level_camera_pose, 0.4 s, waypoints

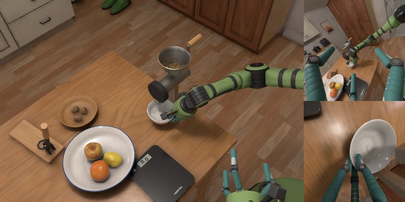R 37 1052 698, -39 90 20, -79 -44 43, 12. L 187 684 322, 9 7 99, 100 3 -10, 102. Camera 1100, -4 80 60, 100 5 0
R509763425461590520421456543012 L547671330509507599600503490102

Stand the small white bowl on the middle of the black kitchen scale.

R510757386459591500409459505000
